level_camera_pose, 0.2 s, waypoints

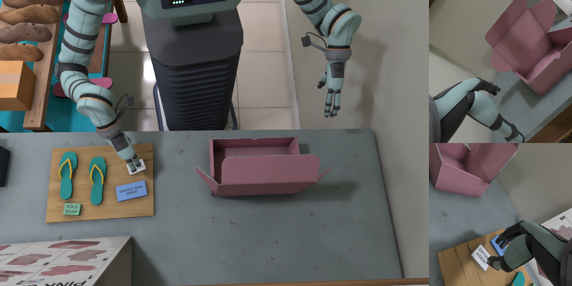R -195 903 276, 2 100 -4, 48 -4 -87, 28, tips 12 19 104, 18 60 105, 3 60 105. L 334 820 427, 2 98 -21, -6 21 98, 81, tips 13 11 103, 18 -89 104, 4 -90 105. Base. Camera 981, 3 94 34, 100 -4 0
R451726319502600496548496413028t500500500i500500500m500500500 L584705357502598479494521598081t500500500i500500500m500500500 B500500500

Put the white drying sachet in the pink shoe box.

R451734317502600496548496413051t500488500i500512500m500512500
